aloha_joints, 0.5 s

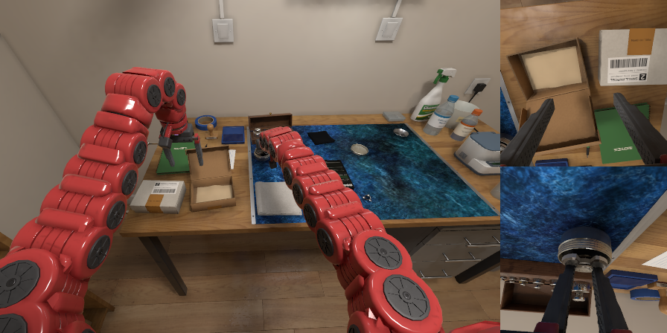R joints 14 30 -14 -1 -8 -14 12, 901 -83 793, 70 7 -71, -11 99 0, 22. L joints 40 35 -25 6 11 -40 15, 691 180 910, 7 0 -100, 0 100 0, 80. Torso joints 505. Camera 168 -3 1377, 73 -3 -69, -4 -100 0
[0.697, 0.606, -0.431, 0.108, 0.198, -0.694, 0.262, 1.00, 0.240, 0.522, -0.241, -0.013, -0.147, -0.248, 0.201, 0.28, 0.505]

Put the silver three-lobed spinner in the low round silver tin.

[0.695, 0.606, -0.430, 0.107, 0.199, -0.693, 0.261, 1.00, 0.211, 0.511, -0.220, -0.016, -0.160, -0.232, 0.195, 0.47, 0.505]
